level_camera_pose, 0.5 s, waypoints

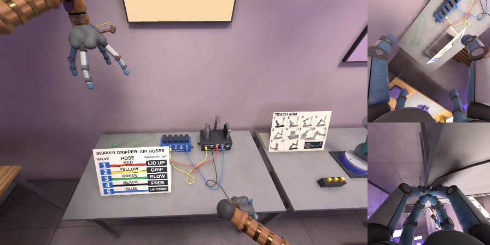R 363 941 277, 63 74 21, 41 -55 72, 6, tips 0 -15 177, 14 5 177, 0 11 175, -10 -2 175. L -361 307 634, 0 100 0, 100 0 4, 195, tips 0 110 179, 110 0 179, 0 -110 179, -110 0 179. Base. Camera 964, 0 69 72, 100 0 0
R591735319563574521541445572006t500500500i500500500m500500500r500500500 L410577408500600500600500504195t500500500i500500500m500500500r500500500 B500500500

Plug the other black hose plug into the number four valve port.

R590736318566567533537432564000t500507496i489495494m500492496r508501495 L410577409500600500600500504195
